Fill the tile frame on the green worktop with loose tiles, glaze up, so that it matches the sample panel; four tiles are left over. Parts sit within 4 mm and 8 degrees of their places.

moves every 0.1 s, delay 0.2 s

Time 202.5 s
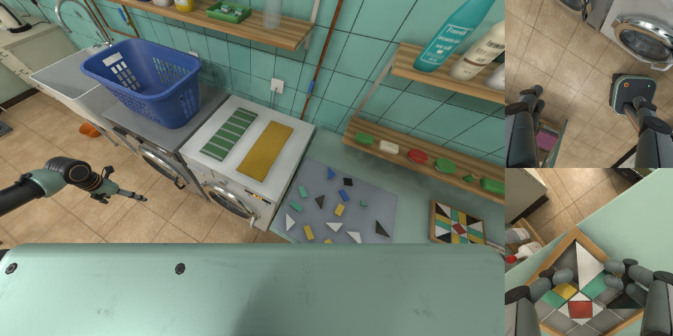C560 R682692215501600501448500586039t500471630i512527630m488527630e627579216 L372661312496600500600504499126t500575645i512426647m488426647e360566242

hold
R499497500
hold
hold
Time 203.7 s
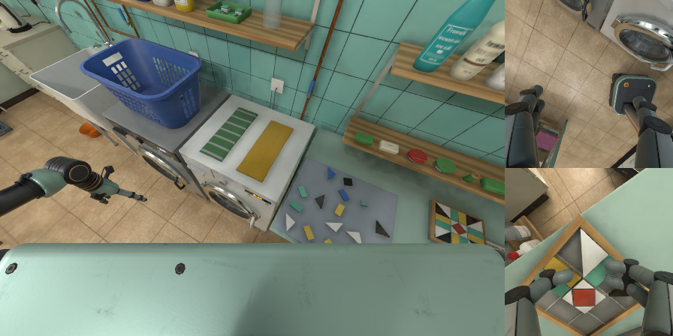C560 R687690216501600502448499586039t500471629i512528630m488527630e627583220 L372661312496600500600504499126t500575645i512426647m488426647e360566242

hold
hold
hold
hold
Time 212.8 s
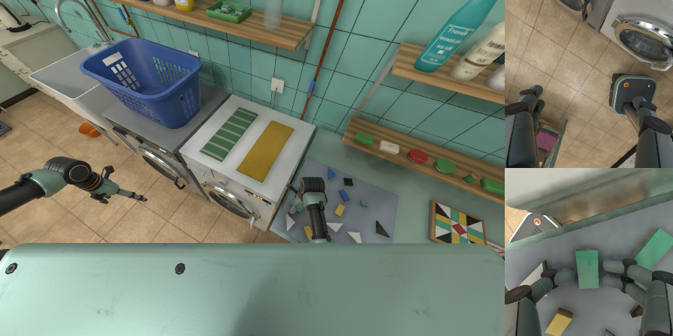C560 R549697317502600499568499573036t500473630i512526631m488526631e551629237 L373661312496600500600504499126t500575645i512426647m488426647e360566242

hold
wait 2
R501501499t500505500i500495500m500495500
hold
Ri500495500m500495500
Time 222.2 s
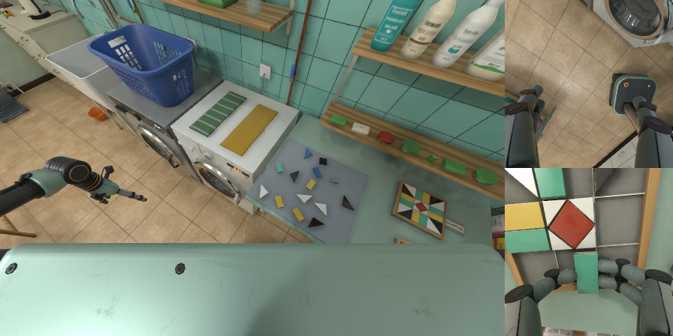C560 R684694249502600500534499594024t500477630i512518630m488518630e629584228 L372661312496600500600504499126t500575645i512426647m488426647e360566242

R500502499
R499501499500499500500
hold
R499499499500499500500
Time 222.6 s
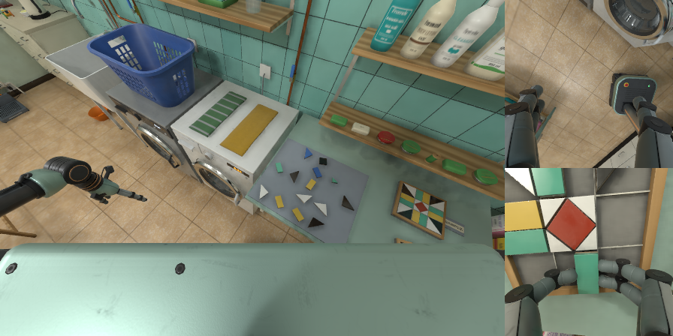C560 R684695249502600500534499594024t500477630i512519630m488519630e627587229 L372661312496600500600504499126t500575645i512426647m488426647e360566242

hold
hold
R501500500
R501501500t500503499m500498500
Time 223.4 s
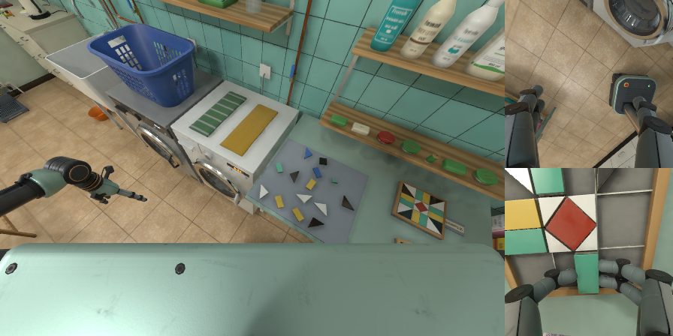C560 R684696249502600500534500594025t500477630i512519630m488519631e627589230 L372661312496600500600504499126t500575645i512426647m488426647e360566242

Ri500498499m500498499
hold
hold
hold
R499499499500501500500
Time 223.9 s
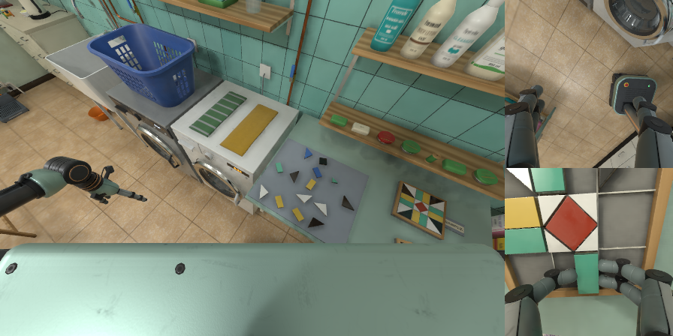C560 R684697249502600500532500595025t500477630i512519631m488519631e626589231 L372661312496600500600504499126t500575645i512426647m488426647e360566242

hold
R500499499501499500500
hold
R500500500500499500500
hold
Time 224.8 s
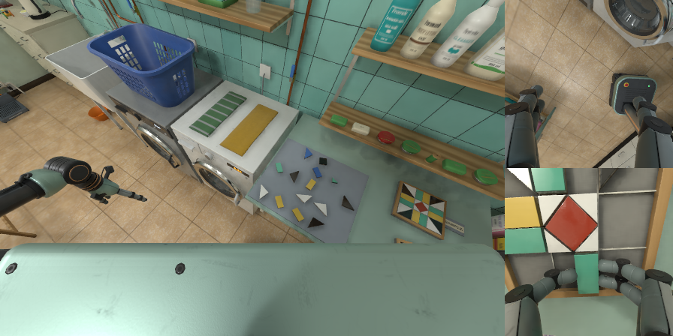C560 R684697249502600500532499595025t500477630i512519630m488519631e626589231 L372661312496600500600504499126t500575645i512426647m488426647e360566242

Rt500498500i500502500m500502500
Rt500496500i500504500m500504500
Rt500495500i500505500m500505500
Rt500498500i500505500m500505500
hold
Rt500501500
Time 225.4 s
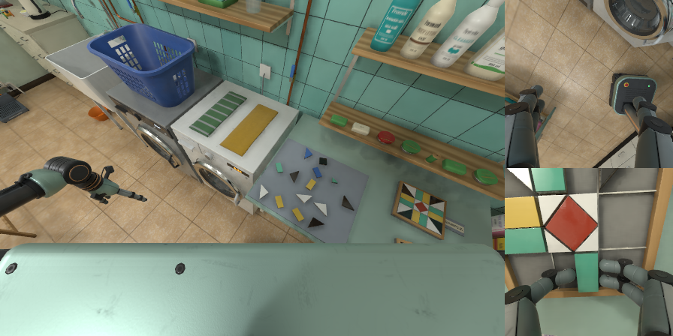C560 R684697249502600500532499595032t500473630i512522631m488522631e626589231 L372661312496600500600504499126t500575645i512426647m488426647e360566242

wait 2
Rt500501500
hold
R499498499
R499496499
R500493499
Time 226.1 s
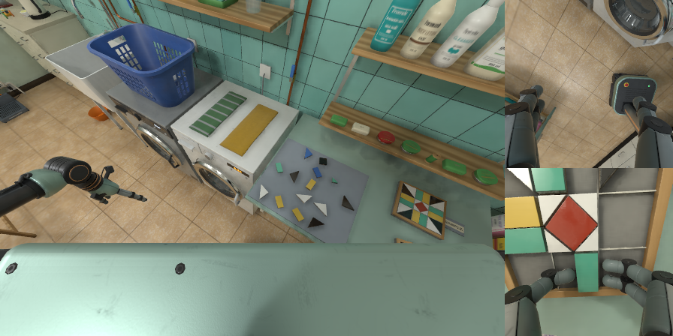C560 R684697249502600500532499595035t500473630i512526631m488526631e627589231 L372661312496600500600504499126t500575645i512426647m488426647e360566242

R500491500
R501490500
R500491499
R500492499
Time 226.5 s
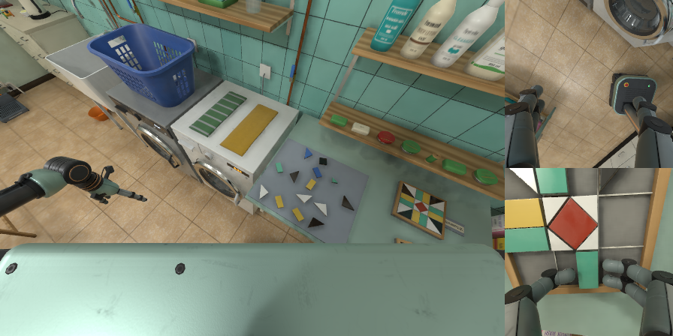C560 R684695249502600500532499595035t500474630i512526631m488526631e628586229 L372661312496600500600504499126t500575645i512426647m488426647e360566242

R499493499
hold
hold
hold
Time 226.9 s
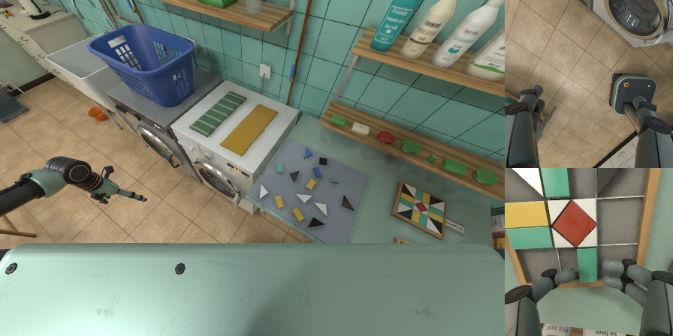C560 R684692249502600500532499595035t500474630i512526631m488526631e630582227 L372661312496600500600504499126t500575645i512426647m488426647e360566242

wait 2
R497497502500499500500t500498500i500501500m500501500
R492495506500497500500
R482495514500494500500
R472496522500492500500i500501500
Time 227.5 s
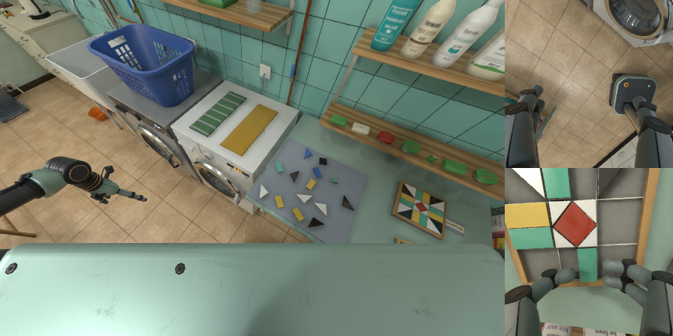C560 R684691249502600500531499595035t500473630i512526631m488526631e630580227 L372661312496600500600504499126t500575645i512426647m488426647e360566242

R463496528500489500500
R458497532500488501500
R456498534500487501500
R457498534500487500500
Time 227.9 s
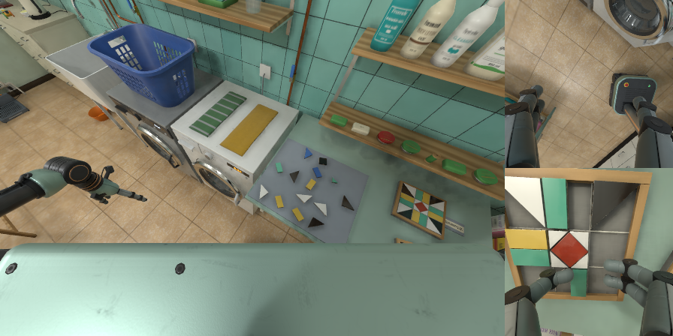C560 R674690257503600500521499598038t500472630i512527631m488526631e634570228 L372661312496600500600504499126t500575645i512426647m488426647e360566242

R456498534500487500500
R457499533500487501500
R458500534501487501500
R460500532501488501500
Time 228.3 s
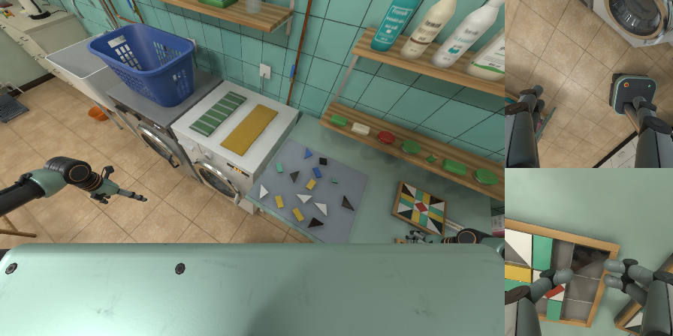C560 R654689272502600500500500600038t500472630i512527631m488526631e636563235 L372661312496600500600504499126t500575645i512426647m488426647e360566242

R459500533501487500500
R460499533500487500500
R459499534500487500500
R458499535500487500500
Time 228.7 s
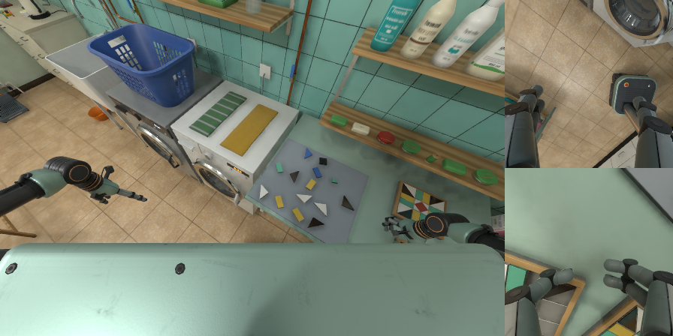C560 R639689283502600501484499599038t500472630i512527631m488526631e634572231 L372661312496600500600504499126t500575645i512426647m488426647e360566242

R458500535500487500500
R460499534500488500500
R458499534501487500500
R457499533501487500500
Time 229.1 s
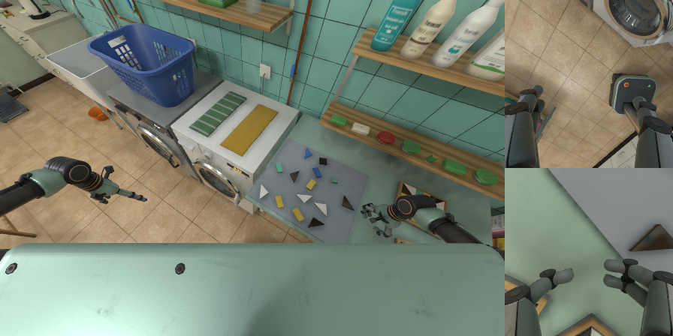C560 R622689297502600501467500594038t500472630i512527631m488526631e624592228 L372661312496600500600504499126t500575645i512426647m488426647e360566242

R458500533500487500500
R458501534500487500500
R459500534500488500500
R458499534500487500500
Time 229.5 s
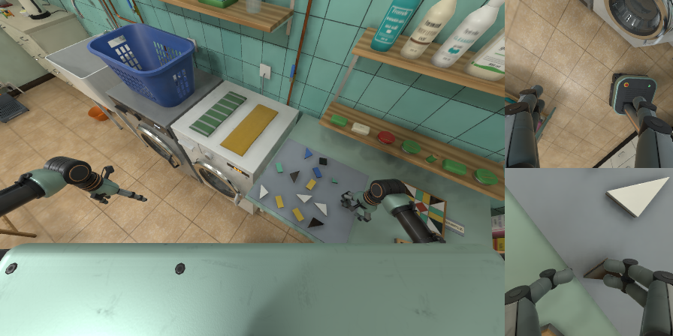C560 R603689312501600501448500586038t500472630i512527631m488526631e604615237 L372661312496600500600504499126t500575645i512426647m488426647e360566242

R459498534500487500500
R459499533500487500500
R459500534501487500500
R459500533501488500500
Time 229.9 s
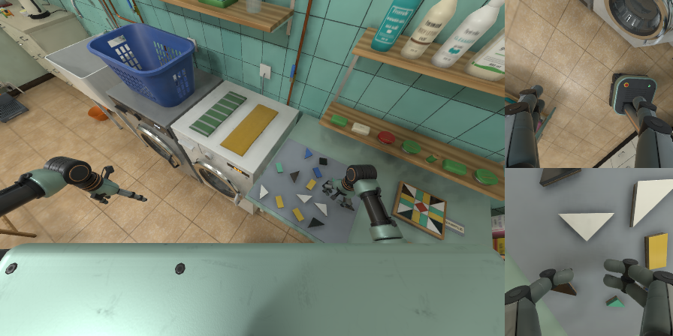C560 R589689324501600501435500576038t500472630i512527631m488526631e590623247 L372661312496600500600504499126t500575645i512426647m488426647e360566242

R461499533500488500500
R460499533500487500500
R460501533500487500500
R460503532501488500500
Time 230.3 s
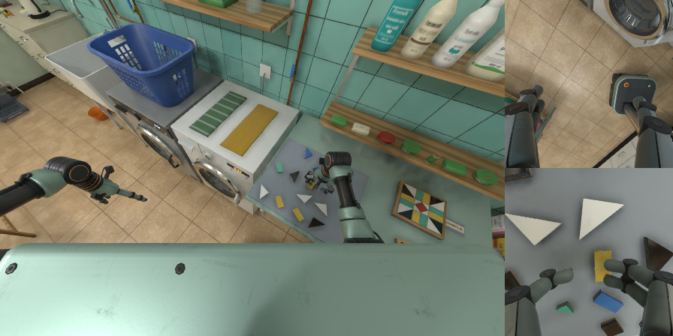C560 R572689338500600501423499563038t500472630i512527631m488526631e572627260 L373661312496600500600504499126t500575645i512426647m488426647e360566242

R462505530501489500500
R470507524501490500500
R482507514500494500500
R493506505
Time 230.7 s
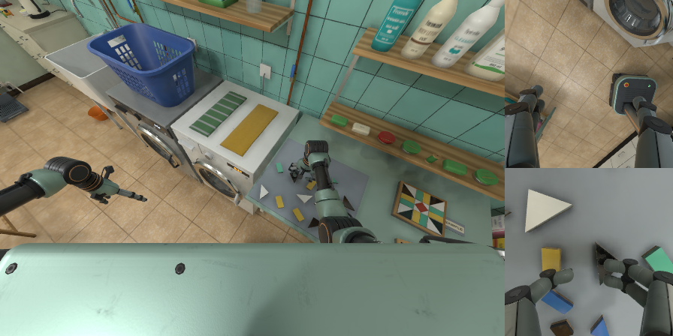C560 R556690351500600501413499549038t500472630i512527631m488526631e558624274 L373661312496600500600504499126t500575645i512426647m488426647e360566242

hold
R502500499501500500500
hold
hold
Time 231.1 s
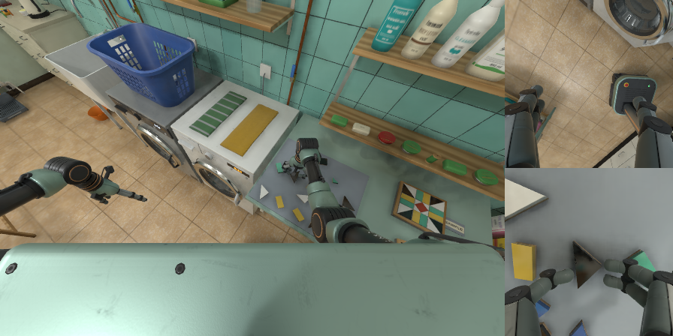C560 R551693355500600501410500544038t500472630i512527631m488526631e554621279 L373661312496600500600504499126t500575645i512426647m488426647e360565242

hold
hold
R501501499
R502504499
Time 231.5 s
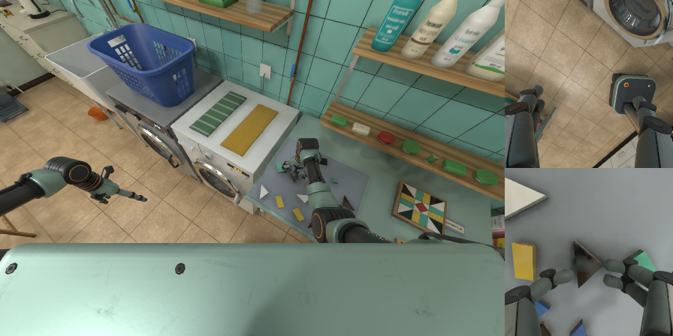C560 R551693355501600502410500544038t500472630i512527631m488526631e555622278 L373661312496600500600504499126t500575645i512426647m488426647e360565242

R502506498
R503508498
R502509498
R502508499
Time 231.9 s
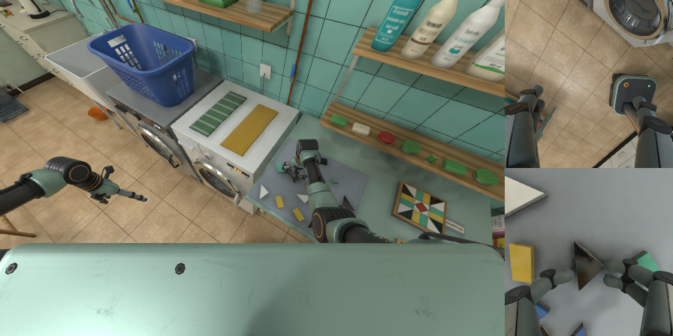C560 R551695355501600502410500544038t500472630i512527631m488526631e555621279 L373661312496600500600504499126t500575645i512426647m488426647e360566242

R501506499
R501504500
hold
Rm500501500
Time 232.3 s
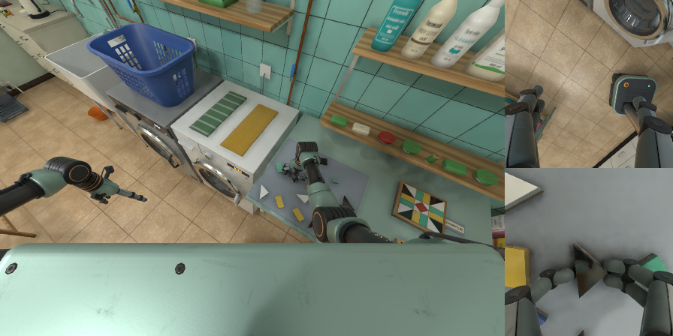C560 R552698355501600502410500544038t500472630i512527631m488526631e555621279 L373661312496600500600504499126t500575645i512426647m488426647e360565242

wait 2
Rt500506500i500495500m500495500
R501501499
R501502498
Rt500498500i500499500m500495500
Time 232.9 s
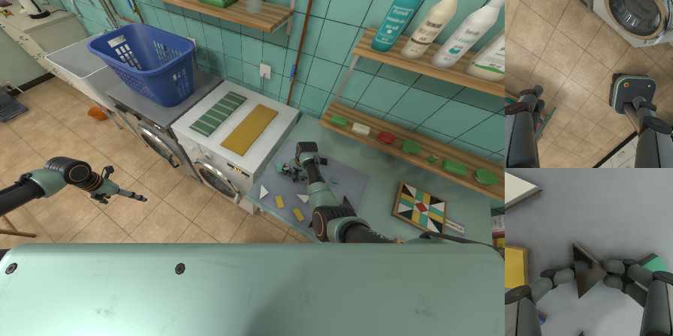C560 R552699355500600502410500544034t500474630i512525630m488525630e555621280 L373661312496600500600504499126t500575645i512426647m488426647e360566242

Rm500500501
Rt500499499i500499500m500499500
Rt500502499i500498500
R501501498m500499499
Rt500504500i500497500m500498500
Rm500497500
Ri500497500
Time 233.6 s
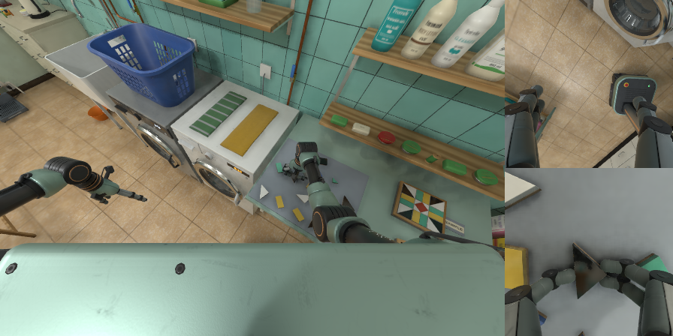C560 R552699355500600502410499544029t500476629i512522630m488521630e555621280 L373661312496600500600504499126t500575645i512426647m488426647e361566242

R501500498t500503499m500497499
R501499498i500496499
R501496499
R501492499
R500489500
R500489499
R503490499
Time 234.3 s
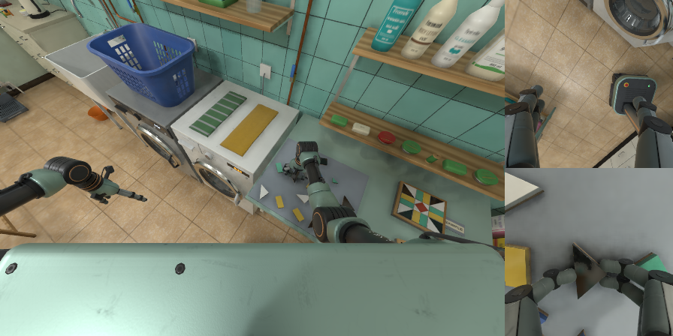C560 R552697355500600502410500544028t500476629i512522630m488521630e555621279 L373661312496600500600504499126t500575645i512426647m488426647e360565242

R507493496500502500500
R515495491500506500500
R525497485500510500500
R534498479500512500500
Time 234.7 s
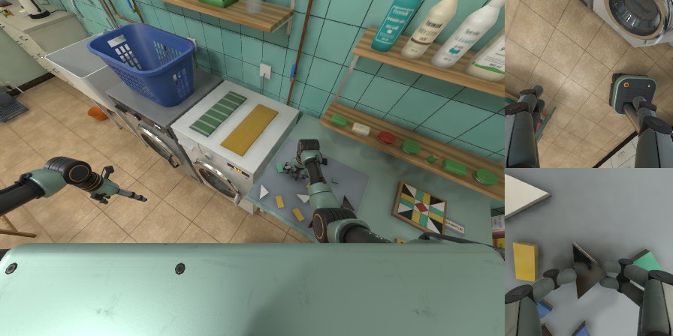C560 R553694354501600502411500545028t500476629i512522630m488521630e556622278 L373661312496600500600504499126t500575645i512426647m488426647e361565242

R539498477500514501500
R541498475500515501500
R542498475500516500500
R542498474500516500500
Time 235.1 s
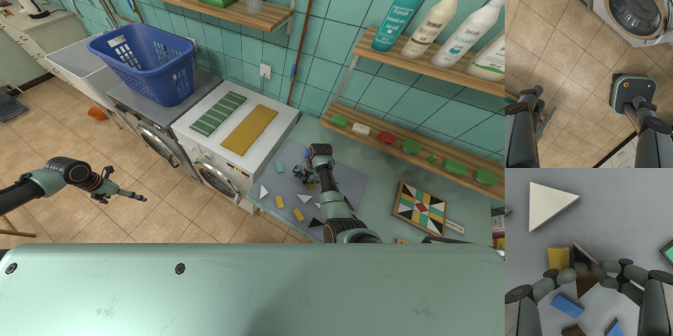C560 R564693347501600502419500559028t500476629i512522630m488521630e564625270 L373661312496600500600504499126t500575645i512426647m488426647e360565242

R540498473500516500500
R540498472500516500500
R539499472500516500500
R539499472500516500500
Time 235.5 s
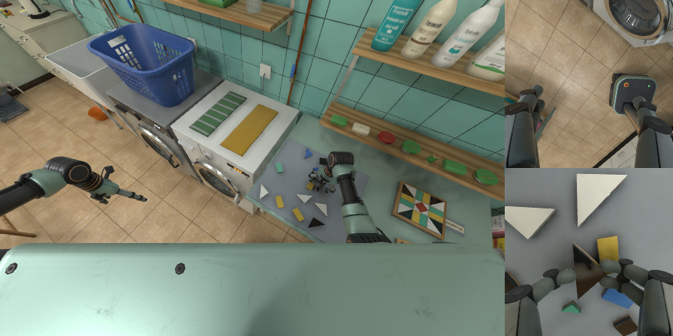C560 R581692338501600502434499575028t500476629i512522630m488521630e578625260 L372661312496600500600504499126t500575645i512426647m488426647e360566242

R537499472500515500500
R538499470500516500500
R538500469500516500500
R537500469500516500500
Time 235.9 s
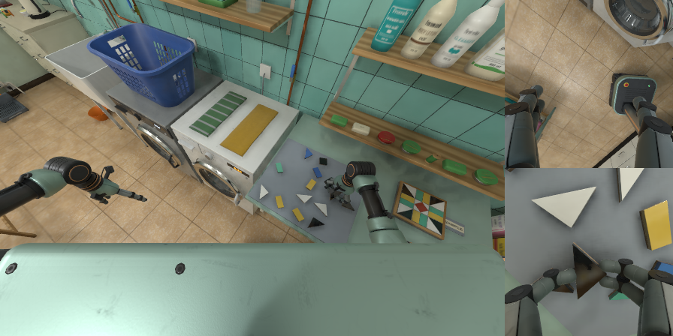C560 R596692327502600502453499588028t500476629i512522630m488521630e593622250 L372661312496600500600504499126t500575645i512426647m488426647e360566242

R536501469500516500500
R527500476500512501500
R514500487
hold
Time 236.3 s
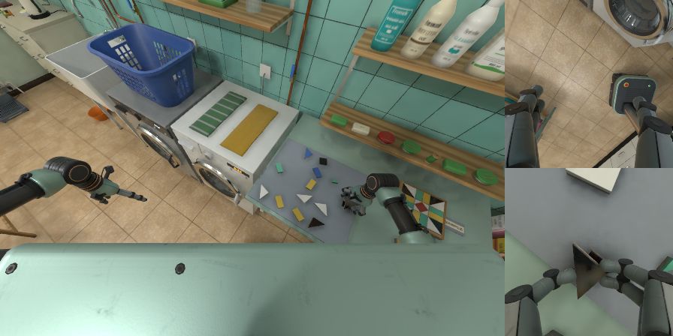C560 R610693316502600501474499597028t500476629i512522630m488521630e607613240 L372661312496600500600504499126t500575645i512426647m488426647e360566242

hold
hold
hold
R514499486500507500500
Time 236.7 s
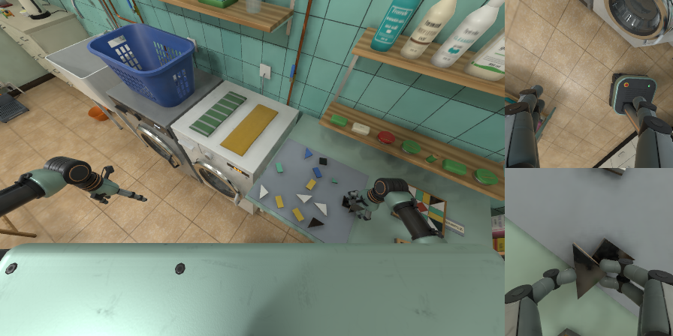C560 R614693313501600501479499598028t500476629i512522630m488521630e610610238 L372661312496600500600504499126t500575645i512426647m488426647e360566242

R528500473500513500500
R537500465500516500500
R536499465500516500500
R535498465500517500500
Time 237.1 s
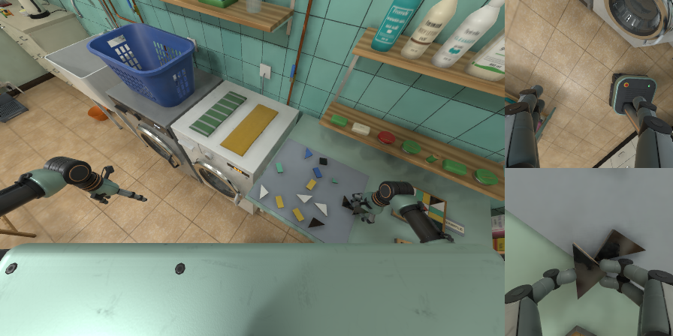C560 R619693308502600501488500599028t500476629i512522630m488521630e615605234 L373661312496600500600504499126t500575645i512426647m488426647e360566242

R533498466500516500500
R532499466500516500500
R531499464500516500500
R531499463500516500500
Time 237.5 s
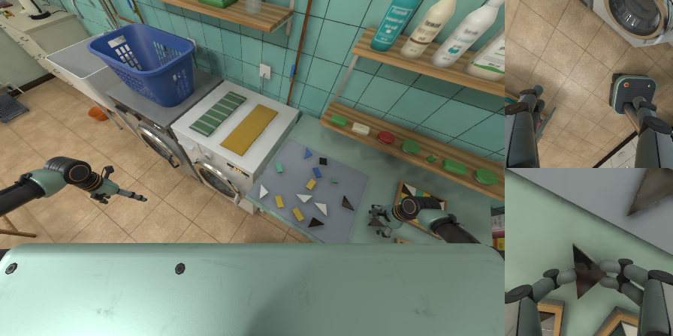C560 R633693295502600500511500599028t500476629i512522630m488521630e625591229 L372661312496600500600504499126t500575645i512426647m488426647e360566242

R531499462500516500500
R532500462500516500500
R532500463500516500500
R531500463500516500500
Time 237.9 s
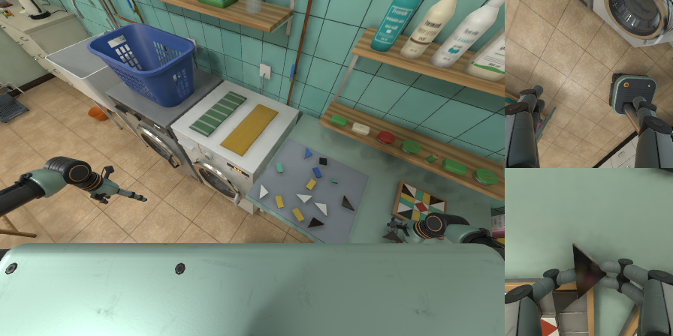C560 R646693281502600500533500594028t500476629i512522630m488521630e632576228 L372661312496600500600504499126t500575645i512426647m488426647e360566242

R530500461500516500500
R528500461500515500500
R528500460500516499500
R527499461500516499500
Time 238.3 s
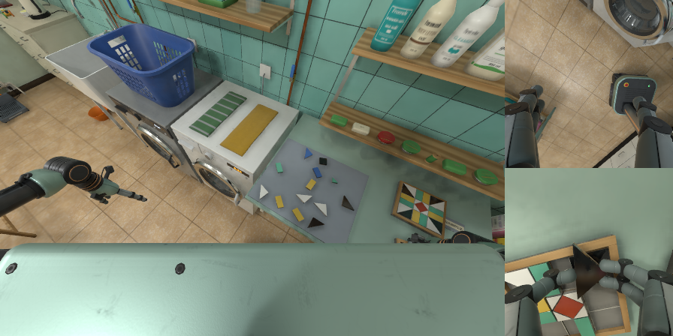C560 R659693267501600500553500585028t500476629i512522630m488521630e634570228 L372661312496600500600504499126t500575645i512426647m488426647e360566242

R526498461500516500500
R526498461500515500500
R525500462500515500500
R522500463499514500500
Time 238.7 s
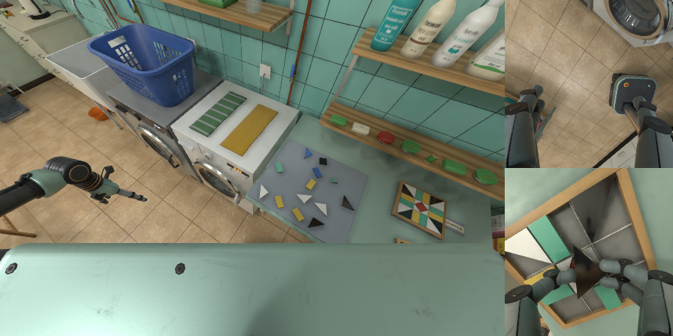C560 R671693251502600499571499570028t500476629i512521630m488521630e633570225 L372661312496600500600504499126t500575645i512426647m488426647e360566242

R519500467500513500500
R515500475500509499500
R509501485500506499500
R504500493499504500500
